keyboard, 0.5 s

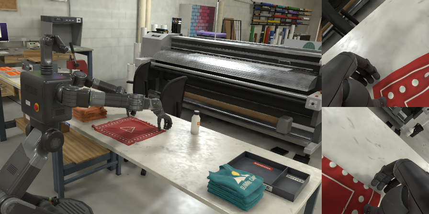R 57 758 1842, 0 100 0, 66 0 75, 36, tips 15 21 124, 21 73 125, 4 73 125, -13 73 121, -28 75 109. L -185 757 2075, 0 100 0, -66 0 -75, 34, tips 15 -22 124, 21 -72 125, 4 -72 125, -12 -72 122, -28 -74 109. Base. Camera 778, 2 31 95, 100 -6 0

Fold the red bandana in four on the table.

R> f5 L> a1 f5
